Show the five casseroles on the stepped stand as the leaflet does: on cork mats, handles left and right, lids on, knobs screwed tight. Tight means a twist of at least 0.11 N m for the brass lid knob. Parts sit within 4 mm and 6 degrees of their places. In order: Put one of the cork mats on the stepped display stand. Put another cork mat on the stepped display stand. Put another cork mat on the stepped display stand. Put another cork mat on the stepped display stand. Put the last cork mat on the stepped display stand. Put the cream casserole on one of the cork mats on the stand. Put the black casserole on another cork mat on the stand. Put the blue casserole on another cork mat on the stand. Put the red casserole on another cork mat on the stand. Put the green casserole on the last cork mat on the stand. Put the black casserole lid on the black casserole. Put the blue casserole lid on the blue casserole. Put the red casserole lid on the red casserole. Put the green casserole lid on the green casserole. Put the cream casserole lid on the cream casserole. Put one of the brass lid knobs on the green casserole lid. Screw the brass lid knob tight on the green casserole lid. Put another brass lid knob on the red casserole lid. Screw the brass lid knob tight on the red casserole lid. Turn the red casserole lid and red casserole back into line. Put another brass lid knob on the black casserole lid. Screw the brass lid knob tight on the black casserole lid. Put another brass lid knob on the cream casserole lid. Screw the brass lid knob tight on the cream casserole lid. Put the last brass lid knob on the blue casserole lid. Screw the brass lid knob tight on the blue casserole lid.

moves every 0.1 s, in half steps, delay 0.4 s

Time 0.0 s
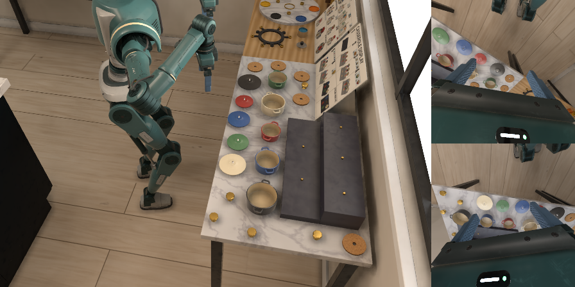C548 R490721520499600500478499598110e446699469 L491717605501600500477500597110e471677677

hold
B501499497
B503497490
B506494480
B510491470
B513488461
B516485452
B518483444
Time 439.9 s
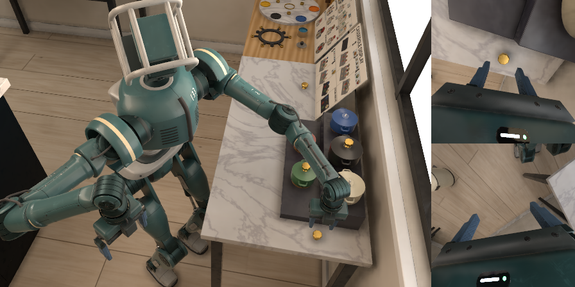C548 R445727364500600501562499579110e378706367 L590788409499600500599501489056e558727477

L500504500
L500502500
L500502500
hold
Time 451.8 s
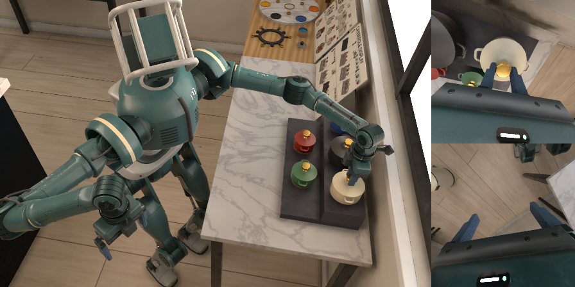C548 R445727364500600501562499579110e378706367 L615762442500600500482500402031e570715500

hold
L500506500
hold
hold
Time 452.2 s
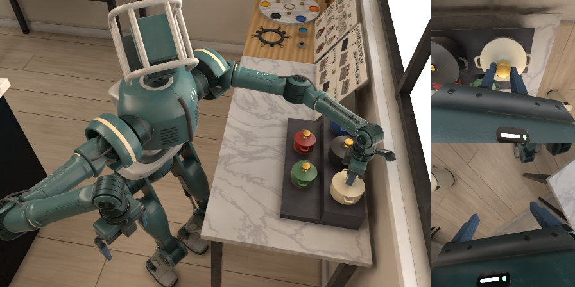C548 R445727365500600501562499579110e378706367 L615762442500600501459501409031e570714501

L498504500500500500515
L498502500
L500500500500496500500
L502498502500486500500
L502498500500452500500
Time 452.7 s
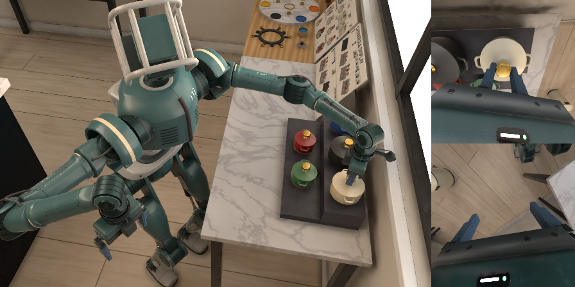C548 R445727365500600501562499579110e378706367 L615762442500600501459501409031e570714500

L502500500500418500500
L500500498500402500500
L502500500500398500500
L502500500500398500500
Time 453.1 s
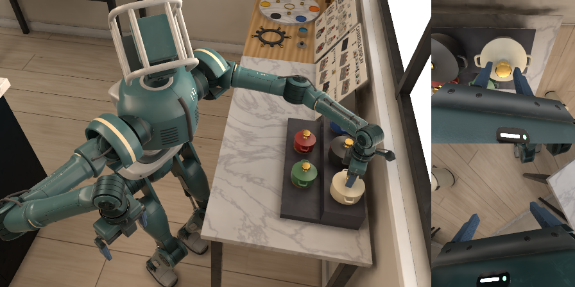C548 R445727364500600501562499579110e378706367 L615762442500600501468501405046e570714501

L502502500500398500500e500498500
L500502500500398500500
L500500500500398500500
L498500498500398500500
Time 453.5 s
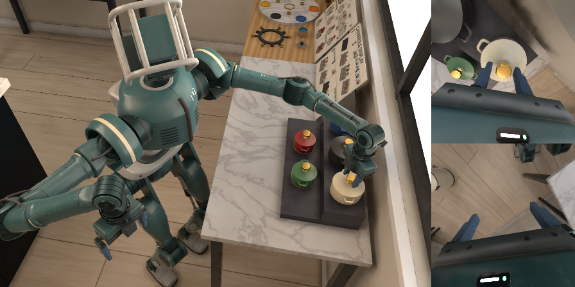C548 R445727364500600501562499579110e378706367 L615762442499600500540501408046e570715500

L500500500500400500500
L500500500500400500500
L500500500500398500500
L500500500500400500500e500498500
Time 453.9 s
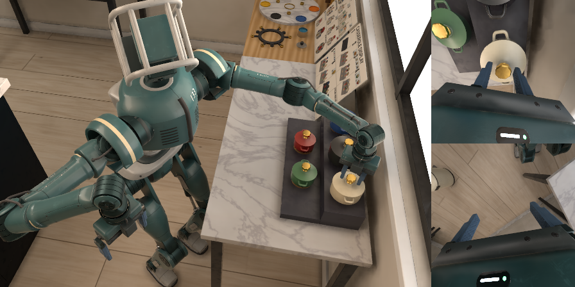C548 R445727364500600501562499579110e378707366 L615762441499600500593500462046e570716500

L500500500500400500500e500496502
L500498500500398500500
L500500500500398500500
L500502500500398500500
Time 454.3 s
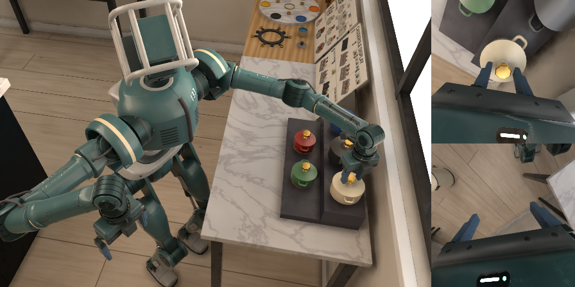C548 R445727364500600501562499579110e378707366 L615762440500600499593500537046e570717499

L500502500500398500500
L500500500500398500500
L500500500500398500500e500500502
L500500500500398500500
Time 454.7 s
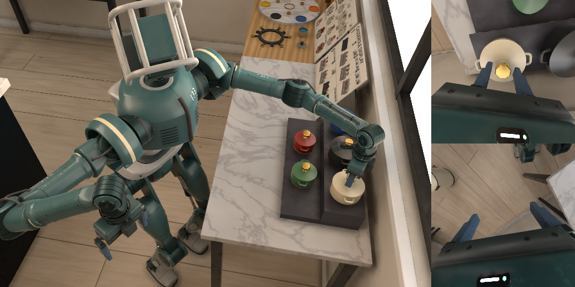C548 R445727364500600501562499579110e378706367 L616762440501600500541500591046e570717499

L500500500500398500500
L500500500500398500500
L500500500500398500500
L500500500500400500500
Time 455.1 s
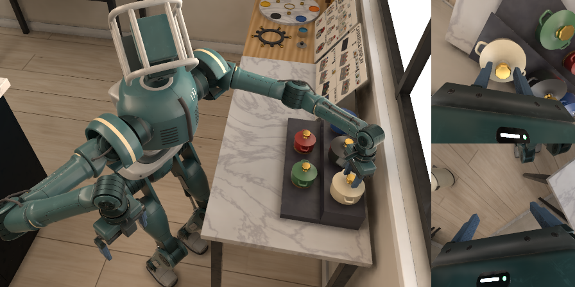C548 R445727364500600501562500579110e378706367 L617762440501600500466500594046e569718499

L500502500500398500500e500502502
Re498494502 L498500500500398500500
L500498500500406498500
L500500500500434498500
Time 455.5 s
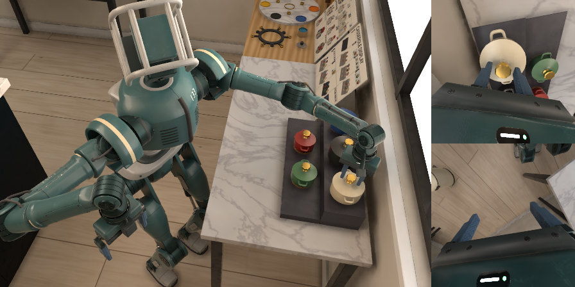C548 R445727364500600501562499579110e378707366 L617762441500600501410500543046e569720498

L500500500500468500500
L500500500500488500500
hold
L500500500
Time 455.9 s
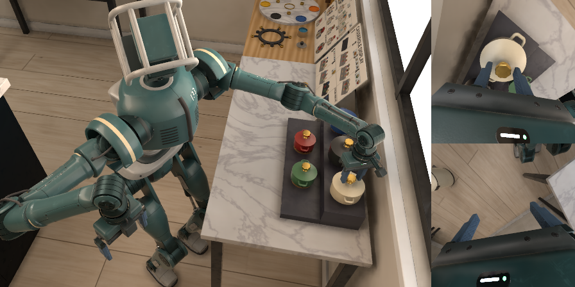C548 R445727365500600501562499579110e378706367 L617762442501600501404501473046e569720498

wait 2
L500500500500500500460
L500500500500500500460
L500500500500500500460
L500500500500500500466
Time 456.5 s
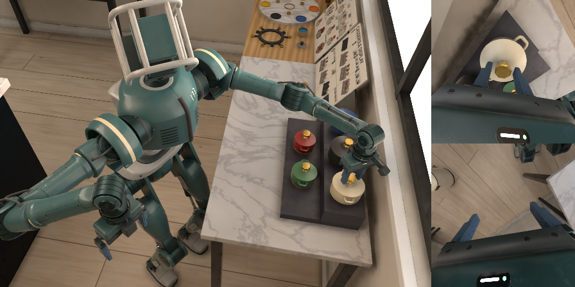C548 R445727364500600501562499579110e378706367 L617762442501600501407501465046e569720498

hold
hold
hold
hold
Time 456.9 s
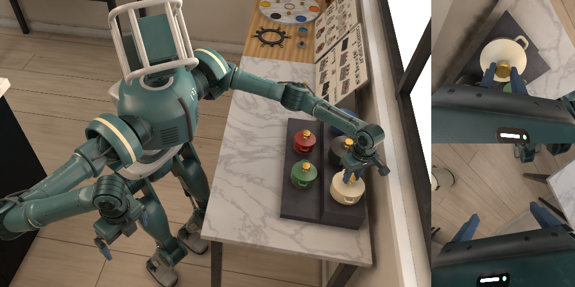C548 R445727364500600501562499579110e378706367 L617762442500600501407501464031e569720498

L500502500500512500500
L500504500500528500500
L500506500500560500500
L500506500500592500500
L500506500500606500500
L500504500500610502500
L500504500500608502500
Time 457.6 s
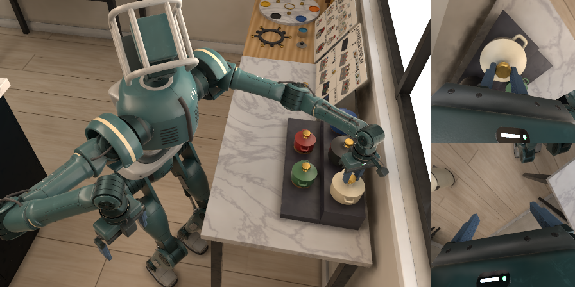C548 R445727365500600501562499579110e378706367 L617762442501600501403501474031e569720498

L500504500500608500500e503492505
Re500502500 L498506502500610500500e503492507
L498506502500608500500e503496505
L500506502502608500500
